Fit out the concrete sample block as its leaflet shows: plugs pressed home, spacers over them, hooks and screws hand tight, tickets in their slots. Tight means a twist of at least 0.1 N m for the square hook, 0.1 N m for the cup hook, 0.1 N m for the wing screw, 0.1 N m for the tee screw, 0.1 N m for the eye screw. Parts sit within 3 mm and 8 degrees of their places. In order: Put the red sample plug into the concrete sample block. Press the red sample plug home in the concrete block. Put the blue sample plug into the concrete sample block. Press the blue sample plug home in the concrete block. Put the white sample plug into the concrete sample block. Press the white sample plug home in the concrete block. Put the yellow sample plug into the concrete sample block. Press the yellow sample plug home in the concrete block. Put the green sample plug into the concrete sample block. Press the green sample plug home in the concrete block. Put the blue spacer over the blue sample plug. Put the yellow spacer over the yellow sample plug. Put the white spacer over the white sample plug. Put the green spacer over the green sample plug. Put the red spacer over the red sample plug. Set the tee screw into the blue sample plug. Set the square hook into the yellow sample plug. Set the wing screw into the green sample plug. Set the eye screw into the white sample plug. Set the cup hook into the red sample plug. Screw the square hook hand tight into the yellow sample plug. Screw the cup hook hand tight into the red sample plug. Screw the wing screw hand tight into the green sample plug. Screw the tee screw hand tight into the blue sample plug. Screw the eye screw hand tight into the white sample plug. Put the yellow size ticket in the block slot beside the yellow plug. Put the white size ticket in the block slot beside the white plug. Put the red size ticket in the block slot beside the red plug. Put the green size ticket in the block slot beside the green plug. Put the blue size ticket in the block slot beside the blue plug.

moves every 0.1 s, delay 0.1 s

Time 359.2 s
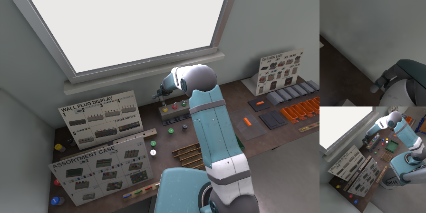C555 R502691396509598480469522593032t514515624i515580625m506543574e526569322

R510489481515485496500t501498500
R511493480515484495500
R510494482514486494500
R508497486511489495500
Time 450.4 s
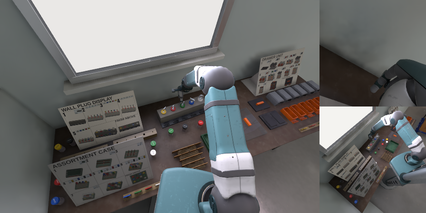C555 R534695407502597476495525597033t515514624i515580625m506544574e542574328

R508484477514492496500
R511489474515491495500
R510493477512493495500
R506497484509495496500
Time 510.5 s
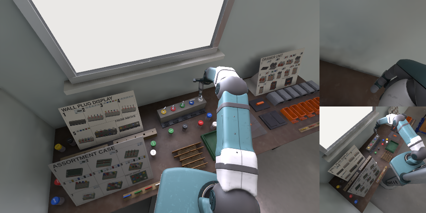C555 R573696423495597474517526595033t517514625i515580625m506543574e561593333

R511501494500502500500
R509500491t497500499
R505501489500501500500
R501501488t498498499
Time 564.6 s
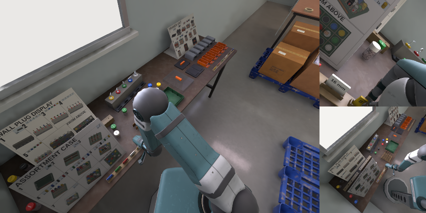C555 R465716329493599507431490572000t515539625i517552626m506543571e491578308

hold
Rm500500497
hold
R500498500
R501495500
R501490500
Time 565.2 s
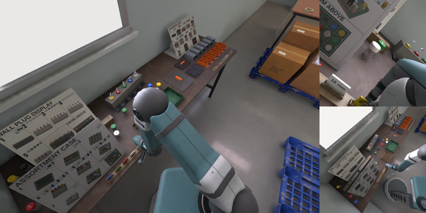C555 R465715329493599507431490572000t515539625i517552626m506543567e492577307

R501486500m500501499
R501485500
R501486500
R500492500
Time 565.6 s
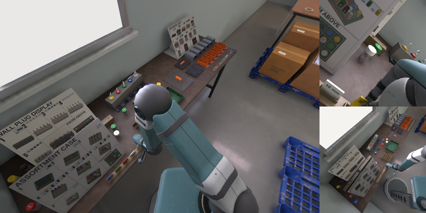C555 R465709329493599507431490572000t515539625i517552626m506544567e494571305

hold
hold
R500490500
R500480499
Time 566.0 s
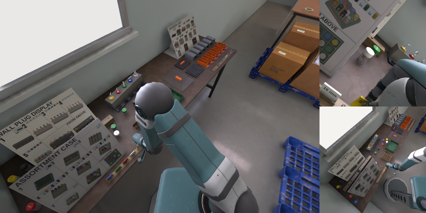C555 R465708329493600507431490572000t515539625i517552626m506544567e495569304

R501474499
R500473500
R500476501
R500482501
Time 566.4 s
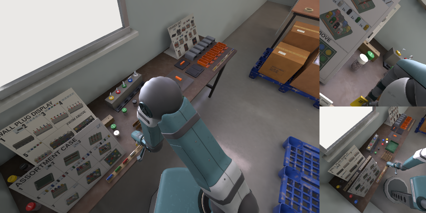C555 R465696329493599507431490572000t515539625i517552626m506544567e500559299

R500490500
hold
hold
hold
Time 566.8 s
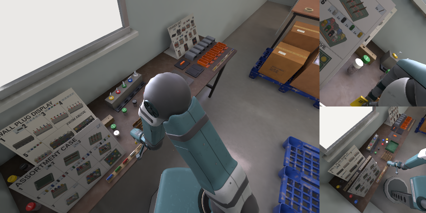C555 R465693329493599507431490572000t515539625i517552626m506544567e501556298

B503500497
B514500492
B528500485
B541499478
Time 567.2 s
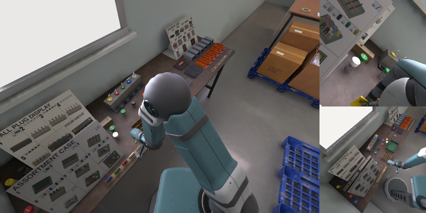C555 R465693330493599508431490572000t515539625i517552626m506544567e501556299

B551499472
B558498470
B559498469
B556498471
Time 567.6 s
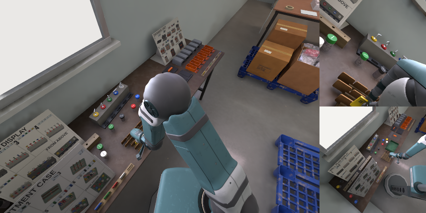C555 R465693329493599507431490572000t515539625i517552626m506544567e501556297

B549499475
B539499480
B526500486
B512500494
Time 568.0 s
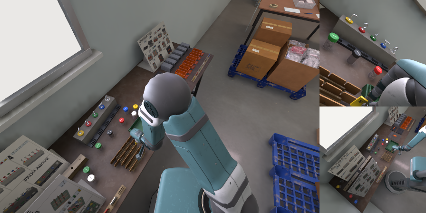C555 R465693329493600507431490572000t515539625i517552626m506544567e501556297

hold
hold
hold
hold
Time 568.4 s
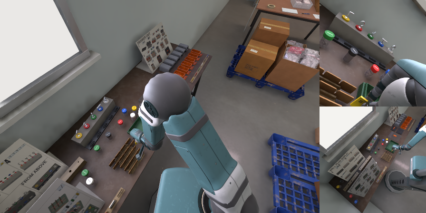C555 R465693329493599507431490572000t515539625i517552626m506544567e501556298

hold
hold
hold
hold
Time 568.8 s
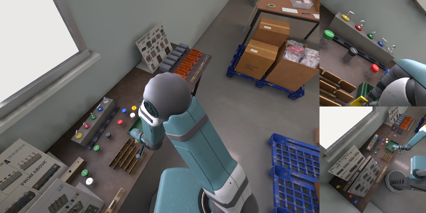C555 R465693329493599507431490572000t515539625i517552626m506544567e501556298

R490498502500499500500
R479496504501497501500
R468495506502495502500
R460495507502495502500
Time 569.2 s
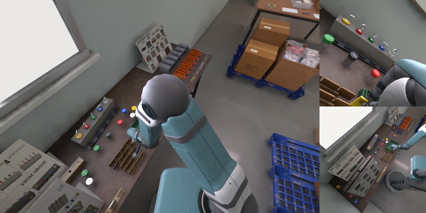C555 R457692331491599508428488569000t515539625i517552626m506544567e499557296

R454494508502494502500
R452494507502494503500
R451498505502495503500
R451503504502495503500
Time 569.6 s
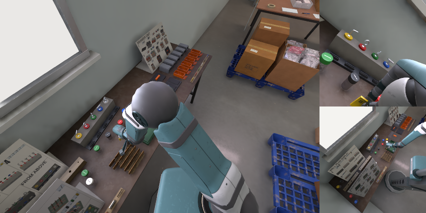C555 R436690335487599510423484562000t515539625i517552626m506544567e493561294

R451507502502495503500
R451509498502494503500
R452512496502495503500
R453516496501495503500
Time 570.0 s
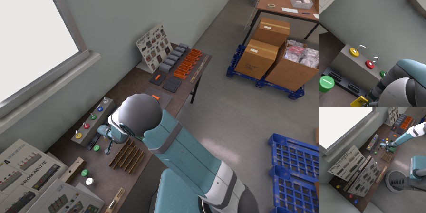C555 R415694335483598511419480555000t515539625i517552626m506544567e484571293

R454518497501495503500
R455518497502495503500
R459517496502496503500
R465517495501497503500
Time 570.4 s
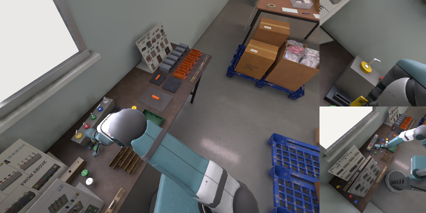C555 R395702334479597512416476549000t515539625i517552626m506544567e476585292

R479517497501498502500
R492516499
R498509500
R500503500
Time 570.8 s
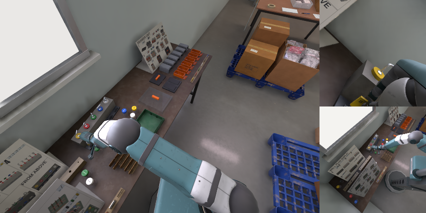C555 R389708334478597512415475547000t515539625i517552626m506544567e473593292

hold
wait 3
R501499500
hold
hold
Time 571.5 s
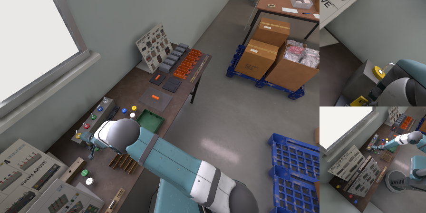C555 R390708334477597512416474547000t515539625i517552626m506544567e473593292

hold
R500505501
R499510502499501500500
R499510502
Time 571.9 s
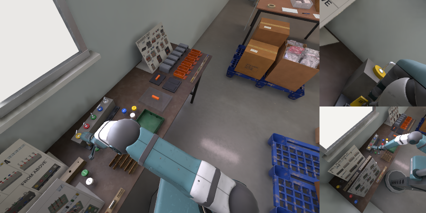C555 R389710334478597512416475548000t515539625i517552626m506544567e472595292

R500507501
R499506501
R498506501
R498504501
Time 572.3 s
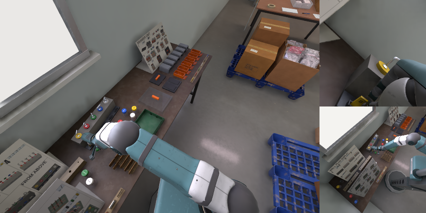C555 R389713335478597512416475548000t515539625i517552626m506544567e472598293

hold
hold
R501500500t501505499i500496499
Rt500502500i500499500
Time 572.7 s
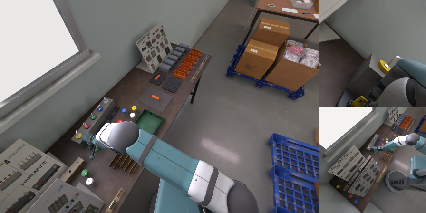C555 R389713335478597512416475548000t515539625i517552626m506544567e472599293

Rt500499500i500501500
Rt500497499i500503500
Rt500495500i500505500
Rt500491499i499510499m500499503
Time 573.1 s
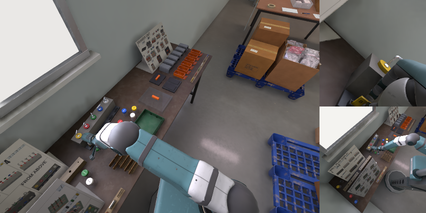C555 R389713335478597512416475548000t515536624i516555626m506544567e472599293

Rt500496500i499507500m500500502
Ri499504500m500500502
R500498500m500500502
R501492500m500500502
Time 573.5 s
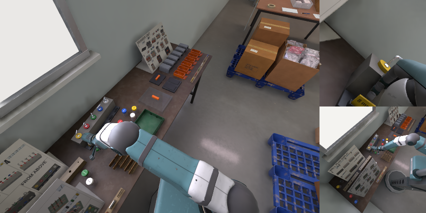C555 R389713335478597512416475548007t515531624i516562626m506544569e472598293

R503484499m500500502
R508476497m500500502
R514473493m500500502
R526477487m500500502
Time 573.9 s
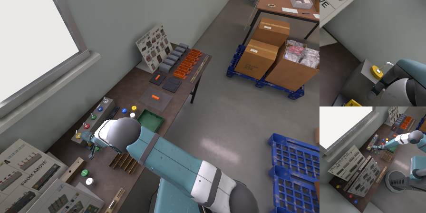C555 R392704333477597512416474548006t515531624i515562626m507544572e474588292

R537483481500500500500m500500502
R541485478
R541485478
R541485480
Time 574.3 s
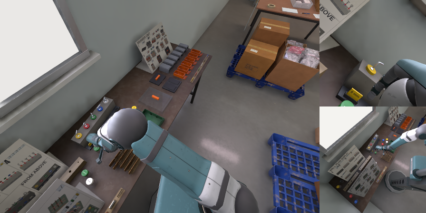C555 R409697324477596512416474548006t515531624i515562626m507544574e479573289

R541485481
R539486480
R535488481
R526491485
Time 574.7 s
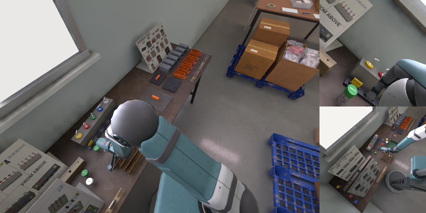C555 R425690316477597513416474548006t515531624i515562626m507544574e485563286

R517493491
R508496496
hold
R500500500500500500500
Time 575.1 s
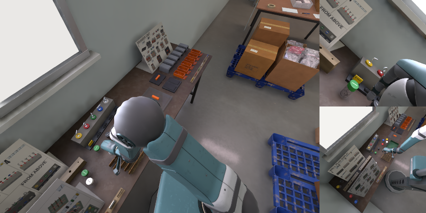C555 R430688313477597513416474548006t515531624i515562626m507544574e487560285

R500500500
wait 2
B493500500
B481500499
B468500499
B457500499
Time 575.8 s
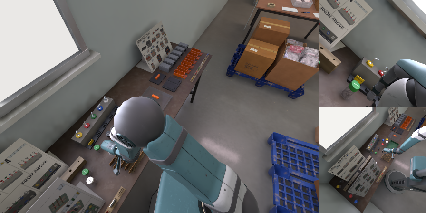C555 R430689313477597512416474548006t515531624i515562626m507544574e487560282

B447500498
B441500497
B439500497
B439500497
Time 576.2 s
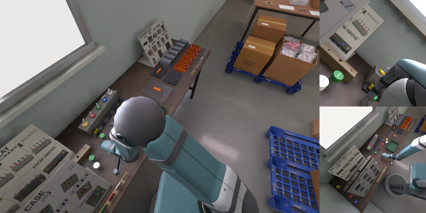C555 R430688313477597512416474548006t515531624i515562626m507544574e487560282

B441500497
B447500497
B457500497
B468500498
